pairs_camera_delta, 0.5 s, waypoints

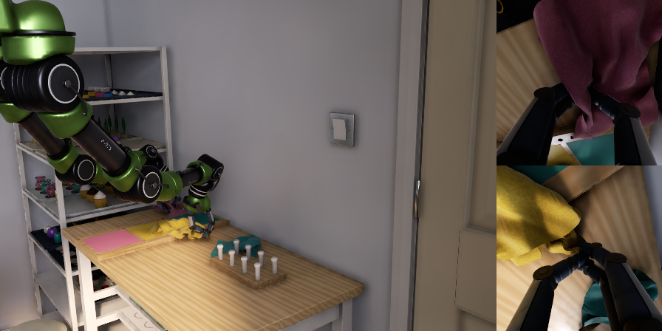R -145 230 1677, 22 90 38, 94 -30 14, 0, tips 0 5 140, 12 7 149, -12 -7 142. L -326 177 1984, 3 98 20, 97 -8 24, 0, tips 0 13 143, 12 2 144, -12 2 144. Base. Camera 1383, -3 -98 -21

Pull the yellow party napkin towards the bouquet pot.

R: position x=+8 y=+4 z=-10 rotation rx=-1.1 ry=+1.4 rz=-0.2 thumb thumb_x=+0 thumb_y=+21 thumb_z=-15 index index_x=+0 index_y=-32 index_z=-20 middle middle_x=+0 middle_y=-15 middle_z=-10 | L: position x=-4 y=-2 z=+6 rotation rx=+0.5 ry=-0.4 rz=+0.1 thumb thumb_x=+0 thumb_y=-27 thumb_z=-16 index index_x=+0 index_y=+20 index_z=-13 middle middle_x=+0 middle_y=+20 middle_z=-13 | base forward=+0 left=+0 turn_left=+0.0
